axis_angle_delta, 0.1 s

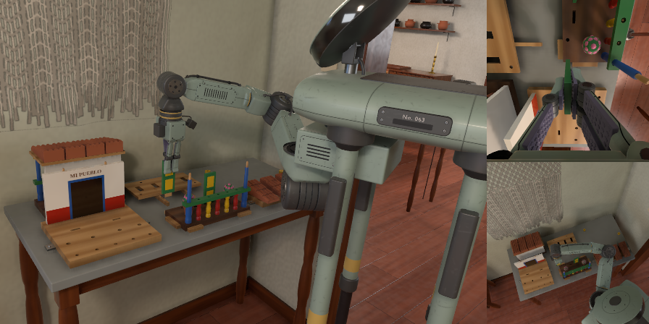R 652 15 150, 1 0 -100, -94 35 -1, 7. Base. Camera -108 941 590, 45 -83 -33, -86 -50 7

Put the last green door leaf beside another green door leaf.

position: -2.6 -4.9 -0.7; rotation: -0.36 0.93 0.06 0.6; gripper: 0.0
base: 0.0 0.0 0.0
